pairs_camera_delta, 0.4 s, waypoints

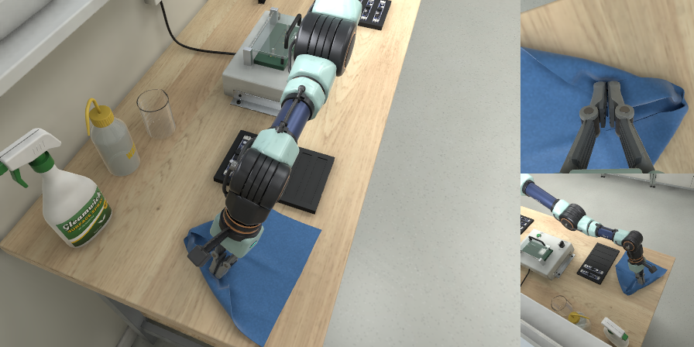R -74 171 716, -32 70 64, -77 -59 27, 2. Base. Camera 703, -1 -59 -81

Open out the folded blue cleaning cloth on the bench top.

position x=-2 y=-9 z=-10 rotation rx=+0.1 ry=-0.1 rz=+0.0 grip=-2 | base forward=+0 left=+0 turn_left=+0.0
